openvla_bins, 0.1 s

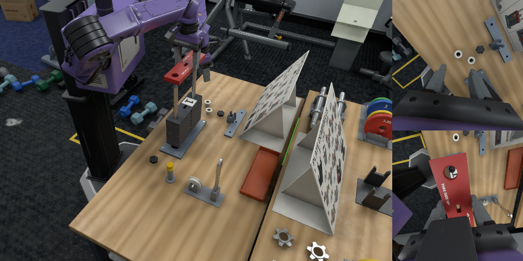R -32 -234 1016, -4 72 69, 89 34 -29, 58. L 37 -246 1291, 12 68 73, 32 67 -67, 50. Base. Camera 1631, 5 -72 -69

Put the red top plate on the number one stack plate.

128 130 130 128 128 128 130 128 128 128 128 128 128 136 128 128 128
